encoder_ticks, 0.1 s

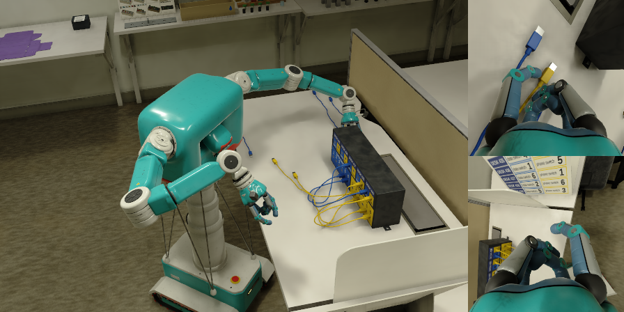R joints 64 78 -38 118 -112 82 53, 531 -336 1023, 64 0 -77, -77 0 -64, 0, tips 0 18 96, 19 0 123, 0 -16 68, -18 0 123. L joints 35 74 -52 45 -40 67 -99, 469 591 730, 36 -53 -77, 43 -64 64, 0, tips 0 -18 96, 19 0 123, 0 16 67, -18 0 123. Torso joints 358. Base. Camera 1042 -1275 2014, -45 68 -58, 85 52 -7
2780,2935,1621,3388,773,2984,2655,0,0,18,96,19,0,123,0,-16,68,-18,0,123,2449,2888,1458,2560,1594,2814,917,0,0,-18,96,19,0,123,0,16,67,-18,0,123,358,0,0,2048

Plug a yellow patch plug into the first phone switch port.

2780,2935,1621,3387,773,2983,2655,0,0,24,85,18,0,123,0,-16,76,-18,0,123,2450,2877,1457,2554,1590,2809,916,0,0,-23,85,19,0,123,0,16,75,-19,0,123,358,0,0,2048
